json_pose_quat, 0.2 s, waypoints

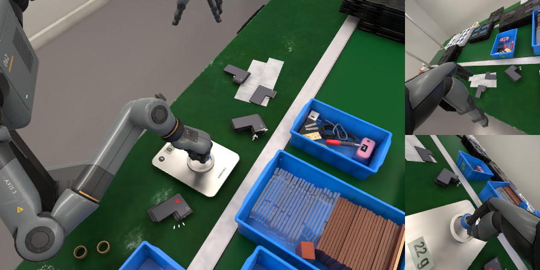R 546 -252 63, 0 0 -100, 96 -27 0, 0, tips 15 39 123, 24 55 125, 6 45 63, -13 42 57. L 606 30 313, 0 0 -100, -100 0 0, 96, tips 17 13 122, 29 -106 123, 6 -107 125, -18 -107 121. Camera 454 -735 811, 13 59 -80, 98 -21 0
{"right": {"position": [0.546, -0.252, 0.063], "rotation": [0.000, -0.798, -0.602, 0.001], "gripper": 0.000, "thumb": [0.015, 0.039, 0.123], "index": [0.024, 0.055, 0.125], "middle": [0.006, 0.045, 0.063], "ring": [-0.013, 0.042, 0.057]}, "left": {"position": [0.606, 0.030, 0.313], "rotation": [0.000, 0.708, -0.707, 0.000], "gripper": 0.096, "thumb": [0.017, 0.013, 0.122], "index": [0.029, -0.106, 0.123], "middle": [0.006, -0.107, 0.125], "ring": [-0.018, -0.107, 0.121]}}

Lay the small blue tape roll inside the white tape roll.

{"right": {"position": [0.546, -0.252, 0.058], "rotation": [0.003, -0.798, -0.602, -0.001], "thumb": [0.018, 0.048, 0.120], "index": [0.023, 0.044, 0.121], "ring": [-0.013, 0.041, 0.058]}}
